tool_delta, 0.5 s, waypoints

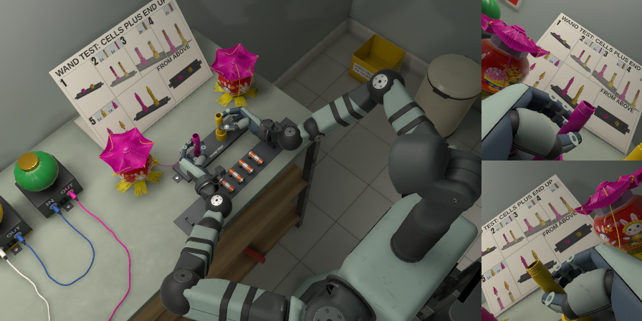R -88 1106 755, -97 8 -21, -22 0 98, 14, tips 13 25 104, 19 52 105, 5 52 105, -8 36 47. L -156 1103 682, 16 10 98, 99 2 -16, 14, tips 13 -25 104, 20 -51 105, 5 -51 105, -8 -36 47. Base. Camera 2010, -3 87 50, 100 3 0

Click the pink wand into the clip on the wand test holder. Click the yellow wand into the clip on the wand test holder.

R493499500500500500486t502519493i499491497m500491496r500500500 L493501501500500500487t502482493i498509497m499508495r500500501 B500500500
